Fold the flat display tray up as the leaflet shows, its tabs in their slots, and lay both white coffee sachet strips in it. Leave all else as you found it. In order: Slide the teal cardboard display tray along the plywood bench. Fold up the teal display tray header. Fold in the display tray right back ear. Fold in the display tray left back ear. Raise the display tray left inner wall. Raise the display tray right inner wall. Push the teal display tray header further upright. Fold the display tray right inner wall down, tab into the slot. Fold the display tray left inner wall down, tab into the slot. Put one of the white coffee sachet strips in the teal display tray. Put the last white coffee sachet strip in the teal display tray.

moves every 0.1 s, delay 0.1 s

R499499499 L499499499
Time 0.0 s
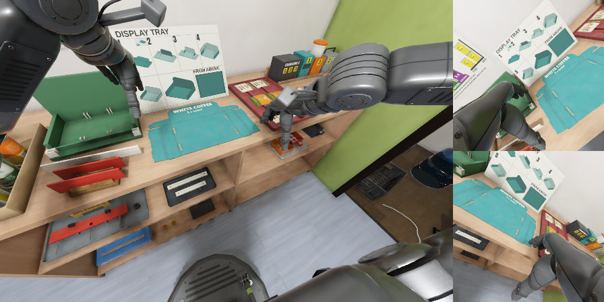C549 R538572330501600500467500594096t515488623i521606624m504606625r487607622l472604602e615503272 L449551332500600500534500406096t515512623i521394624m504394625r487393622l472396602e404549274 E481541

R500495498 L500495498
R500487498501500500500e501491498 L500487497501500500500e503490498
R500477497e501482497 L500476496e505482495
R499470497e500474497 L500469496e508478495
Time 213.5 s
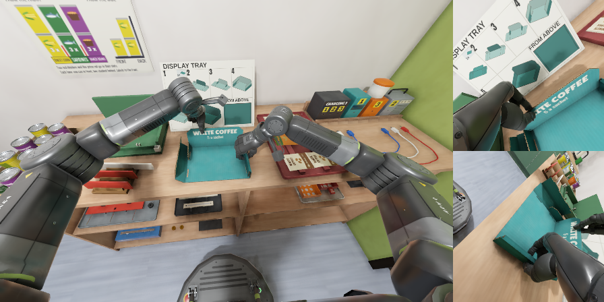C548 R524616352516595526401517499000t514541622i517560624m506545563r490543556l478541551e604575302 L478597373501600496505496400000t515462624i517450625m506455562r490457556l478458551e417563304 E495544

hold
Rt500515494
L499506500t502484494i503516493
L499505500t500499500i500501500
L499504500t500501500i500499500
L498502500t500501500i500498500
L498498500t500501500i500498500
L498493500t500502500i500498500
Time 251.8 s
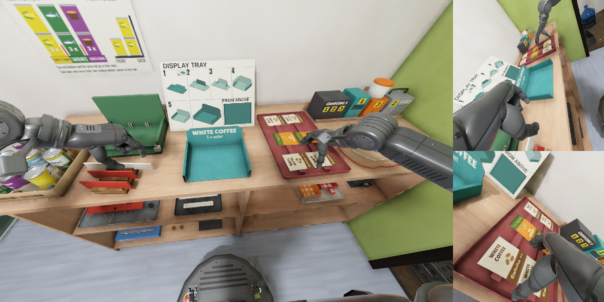C548 R580609344502600500488500599095t515492624i521601625m504602626r487603622l472602603e631562257 L433582316512599509418515445029t515484624i515423625m507456574r490459566l478461560e360557240 E495544

R501506500t500504501m500501500l500498501
R500506500500500501500t500499500m500499500l500499500
R500506500t500499500r500499500l500499500
R500506500m500498500
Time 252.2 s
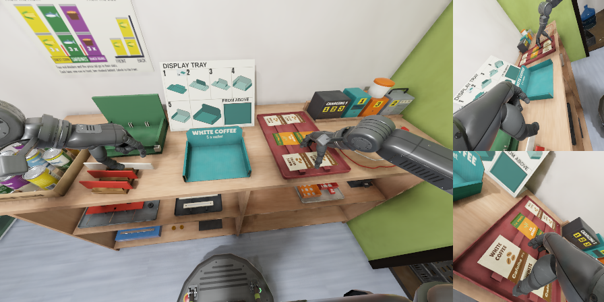C548 R580612344501600499488501599092t515493625i521599625m504601626r487601622l472600604e631562256 L433582316512599509418515445029t515484624i515423625m507456574r490459566l478461560e360557240 E495544

R500506500l501498501
R500506500
R500506500
R500506500
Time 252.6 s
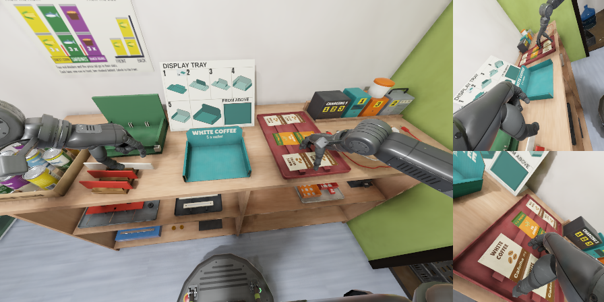C548 R580615344501600499488501599091t515493625i521599625m504600626r487600622l473598605e631563256 L433582316512599509418515445029t515484624i515423625m507456574r490459566l478461560e360557240 E495544

R499505500
R499505500
R499505500
R500505499
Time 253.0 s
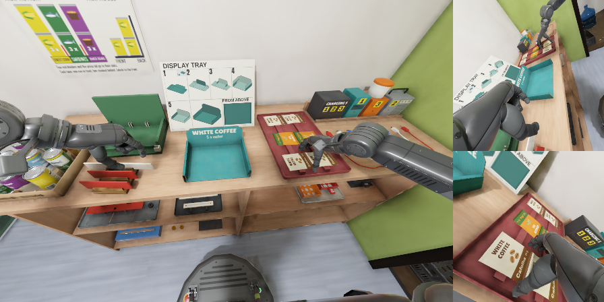C548 R580617344501600499488501599091t515493625i521599625m504600626r487600622l473598605e630564257 L433582316512599509418515445029t515484624i515423625m507456574r490459566l478461560e360557240 E495544

R500505499
R500506499
R500506500
hold
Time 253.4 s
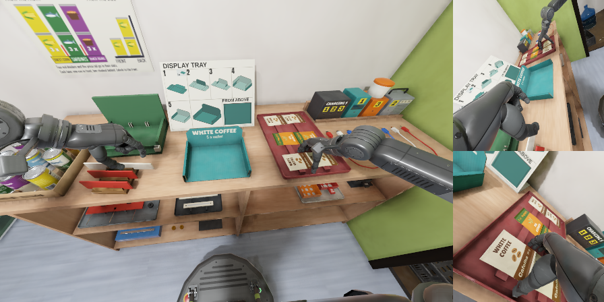C548 R580619344501600499488501599091t515493625i521599625m504600626r487600622l473598605e630564257 L433582316512599509418515445029t515484624i515423625m507456574r490459566l478461560e360557240 E495544

hold
R500500500
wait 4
R499501500
hold
Rm500500499
hold
hold
R500500500
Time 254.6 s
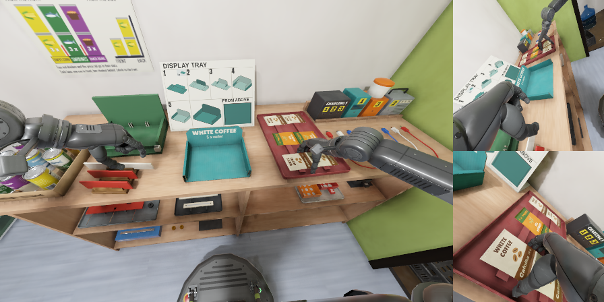C548 R580620344501600500488500599091t515493625i521599625m504600624r487600622l473598605e630564257 L433582316512599509418515445029t515484624i515423625m507456574r490459566l478461560e360557240 E495544

Rt500503500i500495500m500494501r500496500l500492504
Rt500508500i500489500m500488501r500490500
Rt500510500i500489500m500488501r500488500
Rt500509499i500495500m500494500r500495500l500498501
Rt500503499i500497500m500496500r500496500
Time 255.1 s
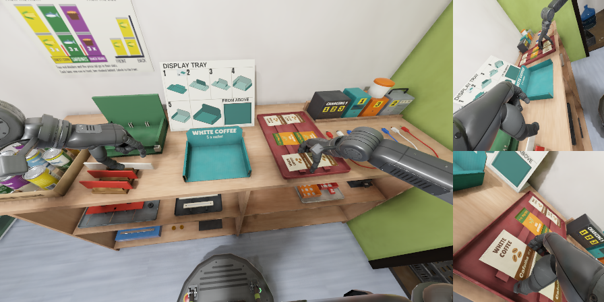C548 R580620344501600500488500599072t515503625i521589625m504590625r487590622l473589609e630564257 L433582316513599509418515445029t515484624i515423625m507456574r490459566l478461560e360557240 E495544

Rt500504500l499501500
Rt500503500i500496500r500493500l500495500
Rt500509500i500494500m500496500r500493500l500494500
Rt500511500i500493500m500495500r500494500l500495500
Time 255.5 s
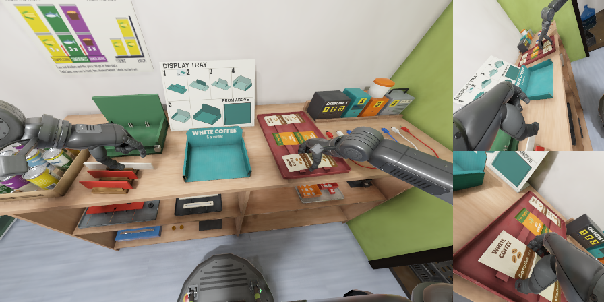C548 R580620344501600500488500599066t515507624i521586625m504589625r487585622l473585609e630564257 L433582316513599509418515445029t515484624i515423625m507456574r490459566l478461560e360557240 E495544

Rt500509500m500495500r500495500l500497500
Rt500505500i500496500m500495500r500495500l500496500
Rm500496500r500494500l500495500
Rt500501500i500496500l500496500
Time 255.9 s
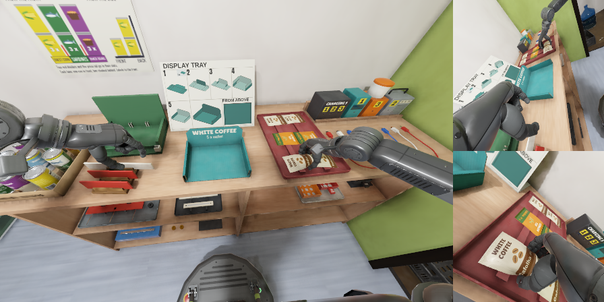C548 R580620344501600500488500599055t515513624i521582625m504584625r487580622l473581609e630564257 L433582316513599509418515445029t515484624i515423625m507456574r490459566l478461560e360557240 E495544

Rm500498500r500496500l500497500
hold
Rr500498500
Rm500499500r500498500l500499500
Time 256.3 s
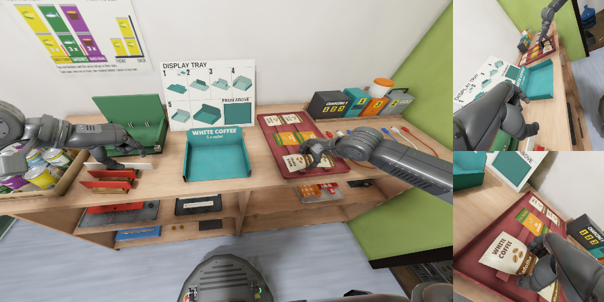C548 R580620344501600500488500599053t515513624i521581625m504581625r487576622l473577609e630564257 L433582316513599509418515445029t515484624i515423625m507456574r490459566l478461560e360557240 E495544

Rt499500500
R500499500
R500497500l500499500
R500495500
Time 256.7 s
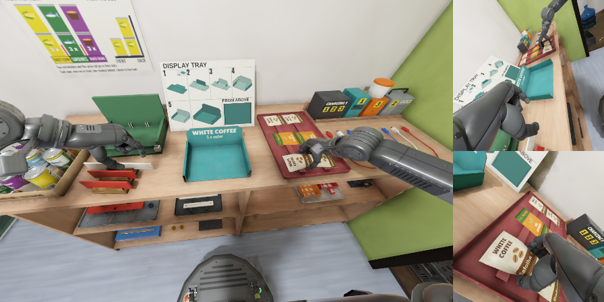C548 R580620344501600500488500599053t515512624i521580625m504581625r487575622l472577609e630564257 L433582316513599509418515445029t515484624i515423625m507456574r490459566l478461560e360557240 E495544

R500492500t500501500m500499500r500499500
R500490500
R500489500
R500488500i500499500r500499500l500499500
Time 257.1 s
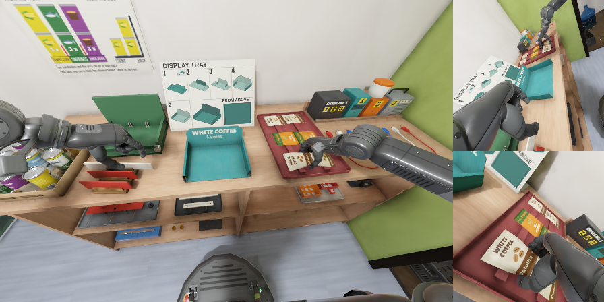C548 R580617344501600499488501599052t515512624i521579625m504580625r487574622l472576609e630564257 L433582316512599509418515445029t515484624i515423625m507456574r490459566l478461560e360557240 E495544

R500487500
R499486500
R499486500
R500485500
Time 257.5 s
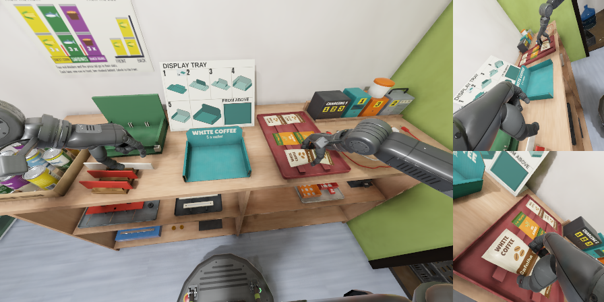C548 R580612344501600499488501599052t515512624i521578625m504580625r487574622l472576609e631563257 L433582316512599509418515445029t515484624i515423625m507456574r490459566l478461560e360557240 E495544

R500485499
R500489499
hold
hold
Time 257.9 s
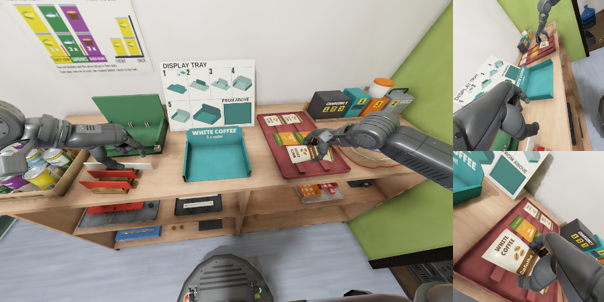C548 R580608344501600500488500599052t515512624i521578625m504580625r487574622l472576609e631562257 L433582316512599509418515445029t515484624i515423625m507456574r490459566l478461560e360557240 E495544

hold
hold
R498495500
R497491500
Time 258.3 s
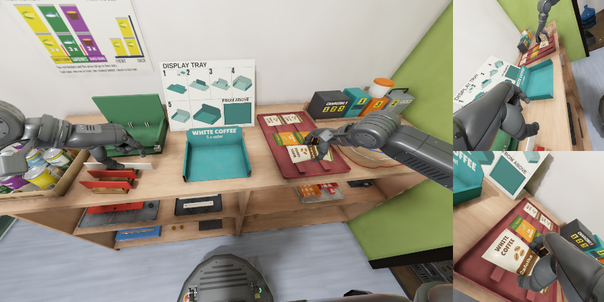C548 R580607344501600499488501599051t515512624i521578625m504580625r487574622l472576609e631562257 L433582316512599509418515445029t515484624i515423625m507456574r490459566l478461560e360557240 E495544

R494485501e498497506
R491481501
R488478502
R486478503
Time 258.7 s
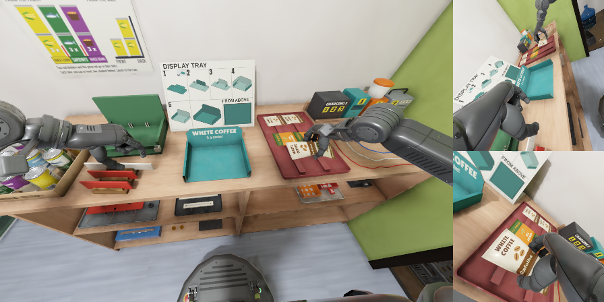C548 R581597349501600500487500599051t515512624i521578625m504580625r487574622l472576609e636558265 L438579319512599509419515443029t515484624i515423625m507456574r490459566l478461560e366553242 E495544

R483481504
R480486503
R476490502501501500500r500499500
R473492502502501500500
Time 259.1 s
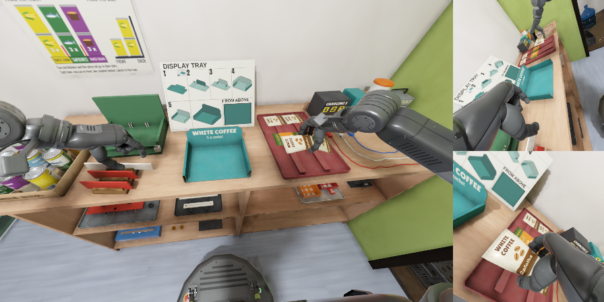C548 R574592350501600500487500599051t515512624i521578625m504580625r487574622l472576609e633560272 L438579319512599509419515443029t515484624i515423625m507456574r490459566l478461560e366553242 E495544

R469493503
R467494504501500500500
R466494504501501500500
R466495504502501500500i500499500
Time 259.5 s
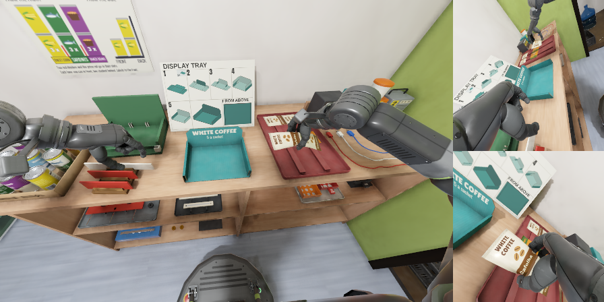C548 R562590352501600502488498599051t515512624i521578625m504580625r487573622l472576609e627564282 L438579319512599509419515443029t515484624i515423625m507456574r490459566l478461560e366553242 E495544

R464495503e479504528
R463496503502501501500m500499500
R463497502
R465498502l500499500
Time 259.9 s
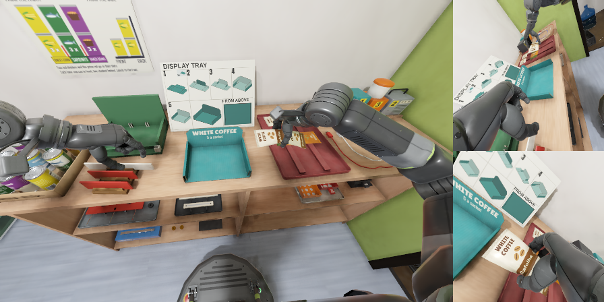C548 R547589353500600504490496599051t515512624i521577625m504579625r487573622l472576609e618566293 L438579319512599509419515443029t515484624i515423625m507456574r490459566l478461560e367553242 E495544

R467498502501500500500t500501500
R467499502502500500500 L501499499
R466500502
R465500502502501500500
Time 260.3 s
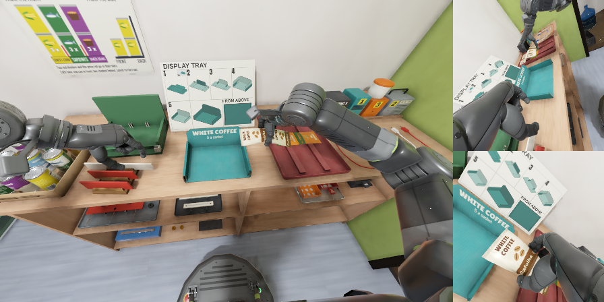C548 R533589354500600506490494599051t515513624i521577625m504579625r487573622l472575609e608568302 L438579319512599509419515443029t515484624i515423625m507456574r490459566l478461560e367553242 E495544

R465499502
R465499501e470499519
R465499501501500500500e469498518
R466500501502500501500e471499515
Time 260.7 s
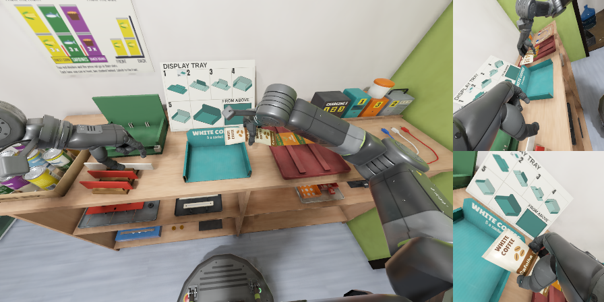C548 R519589355500600507490493599050t515513624i521577625m504579625r487573622l472575609e596568309 L438579319512599509419515443029t515484624i515423625m507456574r490459566l478461560e367553242 E495544

R467501501
R468501501
R470501500501501500500
R472501500502501500500
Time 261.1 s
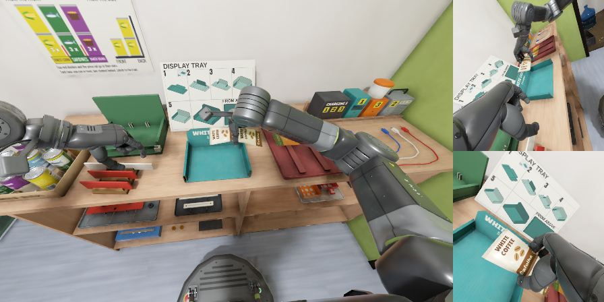C548 R504592351500600509491491599050t515513624i521577625m504579625r487573622l472575609e583571310 L436582314512599509419515443029t515484624i515423625m507456574r490459566l478461560e365556237 E495544

R474501501
R476502501
R478506501501500501500
R481512500502500501500
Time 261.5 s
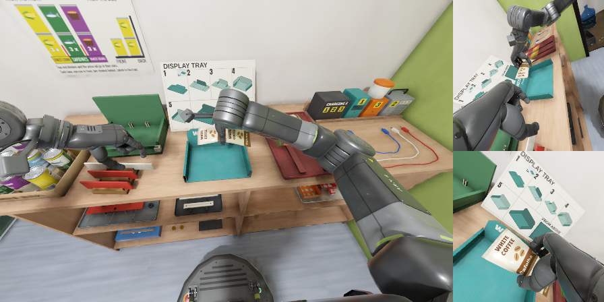C548 R495594352500599510492490599050t515513624i521577625m504579625r487573622l472575609e574572312 L436582314512599509419515443029t515484624i515423625m507456574r490459566l478461560e365556237 E495544

R485517500
R489518499e491506500
R492515499501500500500
R496510500
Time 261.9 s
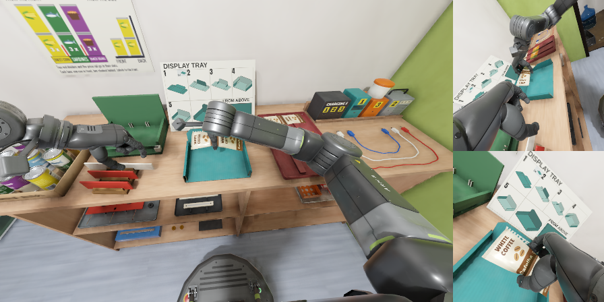C548 R490600352500599511492489599050t515513624i521577625m504579625r487573622l472575609e570574312 L436582314512599509419515443029t515484624i515423625m507456574r490459566l478461560e365556237 E495544

R498505500
hold
hold
hold
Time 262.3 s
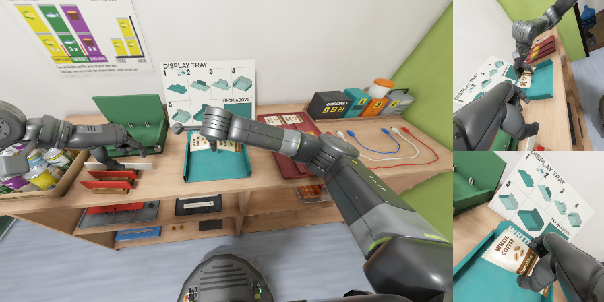C548 R490602353500599512492488599050t515513624i521577625m504579625r487573622l472575609e569575312 L436582314512599509419515443029t515484624i515423625m507456574r490459566l478461560e365556237 E495544

hold
hold
R502498498
hold
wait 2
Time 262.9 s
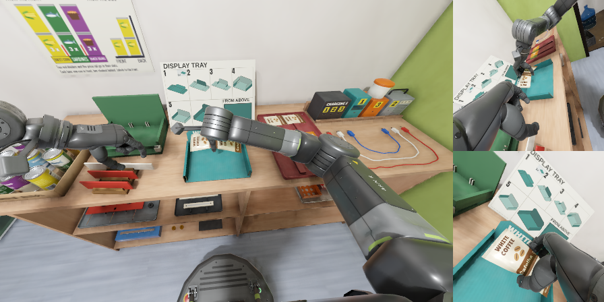C548 R490602352500599512492488599050t515513624i521577625m504579625r487573622l472575609e569575312 L436582314512599509419515443029t515484624i515423625m507456574r490459566l478461560e365556237 E495544

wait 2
R501498499
R501499499
R500505499
R498512498
R498516498
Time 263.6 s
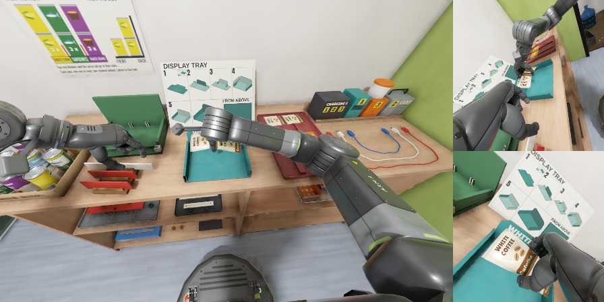C548 R489604352500599512492488599050t515513624i521577625m504579625r487573622l472575609e569576311 L436582314512599509419515443029t515484624i515423625m507456574r490459566l478461560e365556237 E495544

R498517499
R499516499
R500517499
R501516499
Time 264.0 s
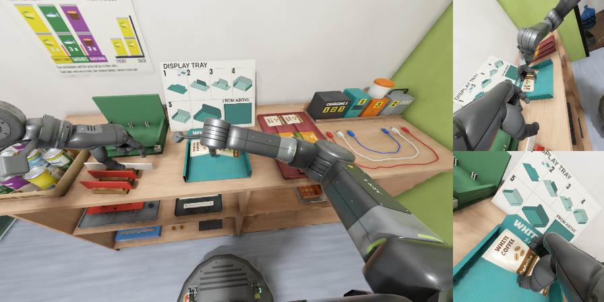C548 R489612352500599512491488599050t515513624i521577625m504579625r487573622l472575609e569580310 L436582314512599509419515443029t515484624i515423625m507456574r490459566l478461560e365556237 E495544

R501515500
R501513500
R501511499
R501509499
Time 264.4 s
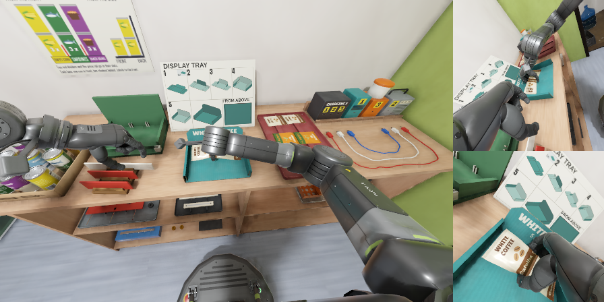C548 R489617352500599512492488599050t515513624i521577625m504579625r487573622l472575609e569583309 L436582314512599509419515443029t515484624i515423625m507456574r490459566l478461560e365556237 E495544

R501507499
hold
hold
hold
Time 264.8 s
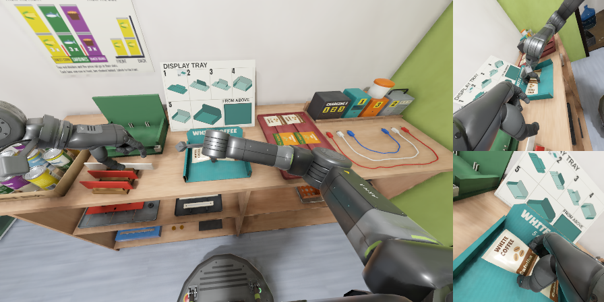C548 R489618352500599512492488599050t515513624i521577625m504579625r487573622l472575609e569584309 L436582314512599509419515443029t515484624i515423625m507456574r490459566l478461560e365556237 E495544

Rt500501500
hold
R501500499501500500500t500498501i500503501m500503501r500504500l500504500
R501499498502500501500t500490501i500512501m500511501r500515501l500514500
R501499498503500501500t500484500i500518500m500518500r500520500l500519498e502498501
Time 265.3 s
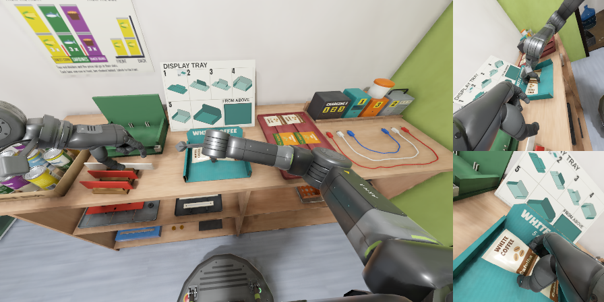C548 R489618352499599513492487599055t515512625i521582626m504583626r487578622l472580610e569584309 L436582314512599509419515443029t515484624i515423625m507456574r490459566l478461560e365556237 E495544

R501499498t500483499i500517499m500516499r500517500l500518496
R501499498502499500500t501484498r500513499
R501499497503500500500t501487498m500504500l500505498
R501499498503500500500t501491498m500503500
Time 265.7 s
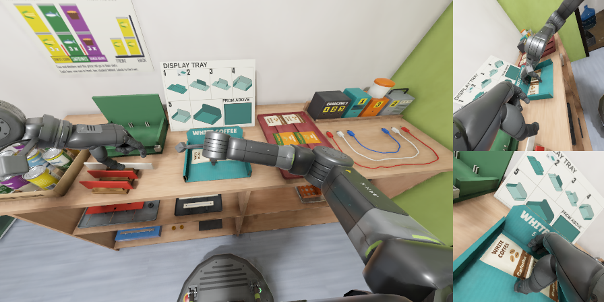C548 R489620351499599515490485598087t515496624i521598625m504597625r487597622l472598606e571586309 L437584313512599509419515443029t515484624i515423625m507456574r490459566l478461560e366559236 E495544

R501498498503500500500m500502500
R501498498
R502498498503500500500t500499500
R502498498t500503501
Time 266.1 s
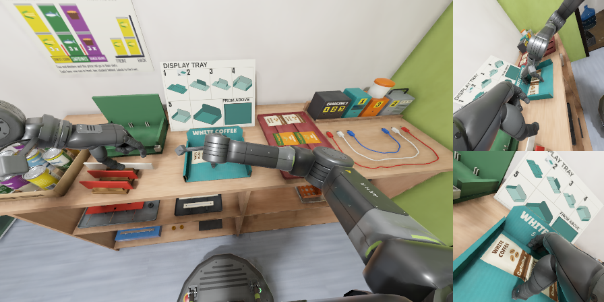C548 R489620351499598518491482598094t515490623i521599625m504599625r487599622l472599605e571586309 L437584313512599509419515443029t515484624i515423625m507456574r490459566l478461560e367559236 E495544

R501498498502500501500t500505501m500499500
R501498499502500501500t499506501
R501497499503500500500t499505501
Rt499504501
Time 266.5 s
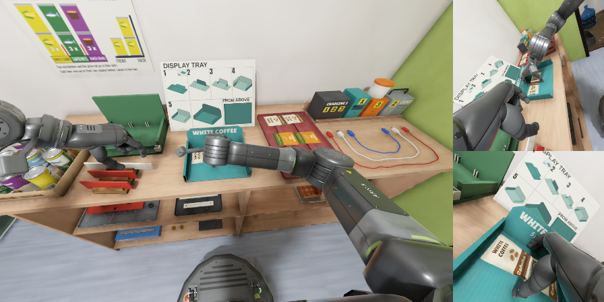C548 R489619351498598521491478597089t515495624i521599625m504598625r487599622l472599605e572587309 L437584313512599509419515443029t515484624i515423625m507456574r490459566l478461560e367559236 E495544

hold
Rt500500501
Rt500499500
hold
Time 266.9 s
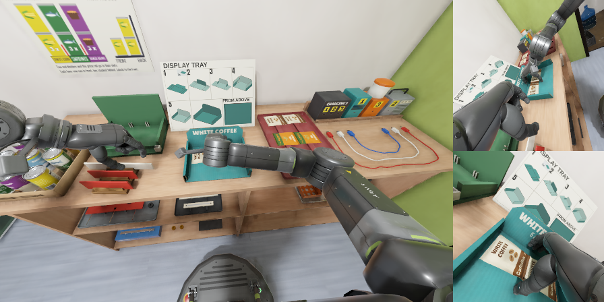C548 R489619351499597522491478597087t515496625i521599625m504598625r487599622l472599605e571587309 L437584313512599509419515443029t515484624i515423625m507456574r490459566l478461560e367559236 E495544

R501497499t500497499i500502500m500502500r500502500l500502499
R502492498
R503486496499500501500
R504479495
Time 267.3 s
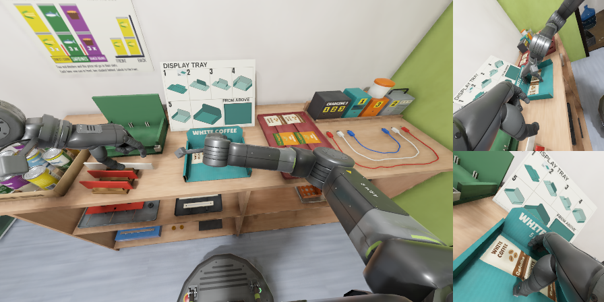C548 R489618350499597522491478597092t515494624i521601625m504600625r487601622l472600605e572586309 L437584313512599509419515443029t515484624i515423625m507456574r490459566l478461560e366559236 E495544

R506476495498500500500
R508475496498500500500
R513478498497500500500
R519482499497500500500e514488501
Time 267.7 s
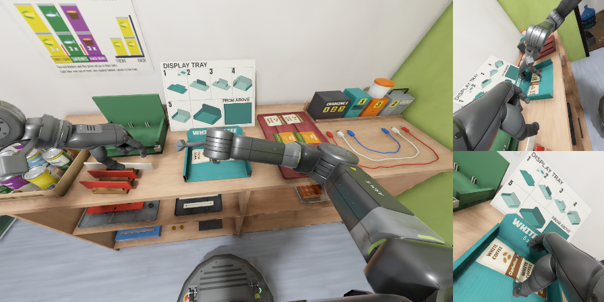C548 R491609349498598520491480598092t515493624i521601625m504600625r487601622l472600604e574582310 L437584313512599509419515443029t515484624i515423625m507456574r490459566l478461560e366559236 E495544

R526486501e521489498
R532488501498500499500
R538490501498499499500
R543491500497499500500
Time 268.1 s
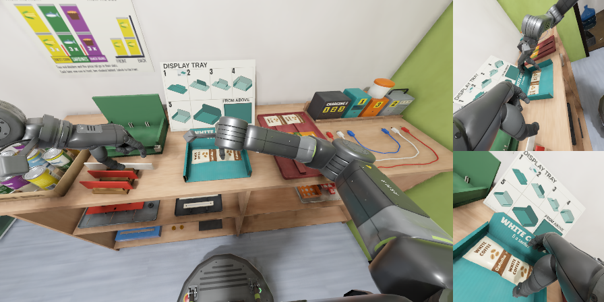C548 R503601350499599516491484598092t515493624i521601625m504600625r487601622l472600604e583576308 L436582314513599509419515443029t515484624i515423625m507456574r490459566l478461560e365556237 E495544

R547493500
R547494501497500500500
R547494501e540490480
R545494502498500500500
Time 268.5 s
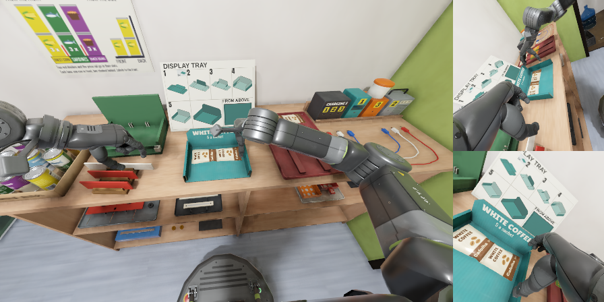C548 R521599350499599513490487599092t515493624i521601625m504600625r487601622l472600604e599574301 L436582314512599509419515443029t515484624i515423625m507456574r490459566l478461560e365556237 E495544

R544495502498499500500
R539498504497499500500
R537499508
R534500512498500499500
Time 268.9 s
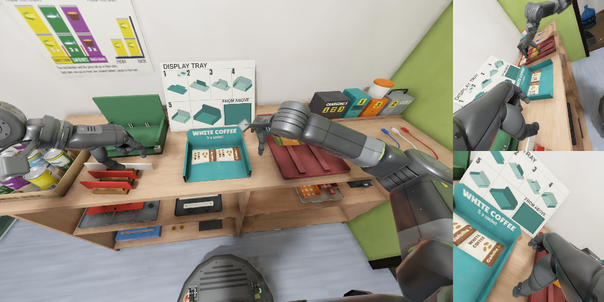C548 R538596357499599510490490599092t515493624i521601625m504600625r487601622l472600604e613569297 L438579319512599509419515443029t515484624i515423625m507456574r490459566l478461560e367553242 E495544

R533501516498499499500
R532501520
R532501525499499500500
R531500529499499500500
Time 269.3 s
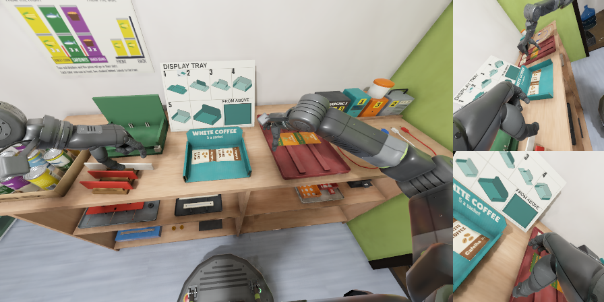C548 R550596364499600508488492599092t515493624i521601625m504600625r487601622l472600604e618568293 L438579319512599509419515443029t515484624i515423625m507456574r490459566l478461560e367553242 E495544

R530499532498499500500
R529499533
R527499534499500500500e497494506
R525500534499500500500
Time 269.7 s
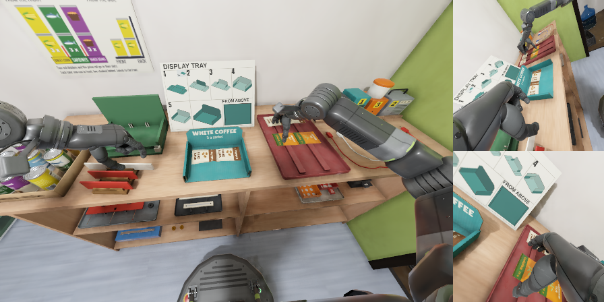C548 R560596375499600505487495599092t515493624i521601625m504600625r487601622l472600604e618566293 L438579319512599509419515443029t515484624i515423625m507456574r490459566l478461560e367553242 E495544

R522500533499499500500
R520502532499499499500
R519504531
R518506531499500500500
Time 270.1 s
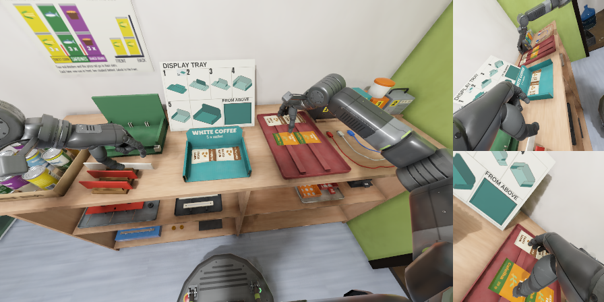C548 R565600384500600503488497599092t515493624i521601625m504600625r487601622l472600604e608568292 L433582316512599509418515445029t515484624i515423625m507456574r490459566l478461560e360557240 E495544

R517508531
R516510532500500500500
R514512532500500499500
R512513532
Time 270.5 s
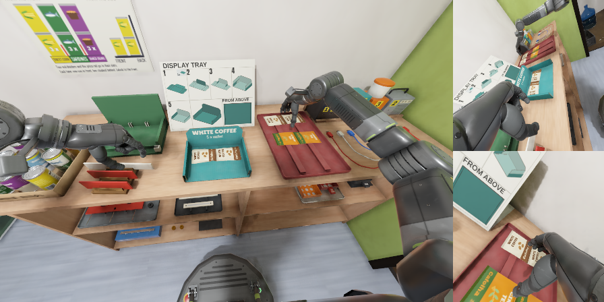C548 R572605398500600501487499599092t515493624i521601625m504600625r487601622l472600604e600568299 L433582316512599509418515445029t515484624i515423625m507456574r490459566l478461560e360557240 E495544

R509513531500500500500
R507512527500500500500
R505510522
R503507516500500499500
